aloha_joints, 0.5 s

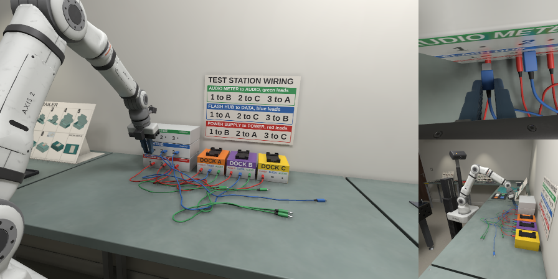R joints -15 25 98 -4 36 8, 654 155 94, 36 6 -93, 17 -99 0, 15. Torso joints 400. Base. Camera -42 -416 324, 90 39 -20, 40 -92 4
[-0.269, 0.429, 1.708, -0.062, 0.634, 0.142, 0.13, 0.400, 0.000, 0.000, 0.000]

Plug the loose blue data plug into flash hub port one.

[-0.265, 0.452, 1.672, -0.059, 0.646, 0.135, 0.00, 0.400, 0.000, 0.000, 0.000]
